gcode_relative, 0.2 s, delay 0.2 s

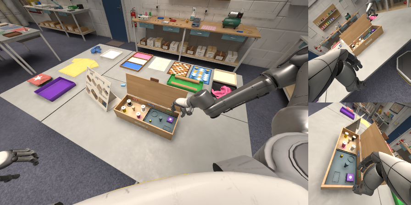R 476 -250 250, -7 -3 -100, 87 48 -7, 51, tips 13 17 134, 25 85 135, 6 85 135, -11 43 71. L 287 483 340, 0 0 -100, -71 71 0, 42, tips 14 -21 134, 25 -80 135, 7 -80 135, -11 -81 131. Base. Head -12 50. Camera 128 -17 830, 62 -13 -77, -20 -98 0

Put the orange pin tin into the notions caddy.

T1 G91 G1 X-0.3 Y0.0 Z0.1 A0.0 B0.0 C0.0 S50.9
T2 G91 G1 X-0.4 Y0.0 Z0.1 A0.0 B0.0 C0.0 S42.4
M100 (base) 2.2 30.0 -5.0
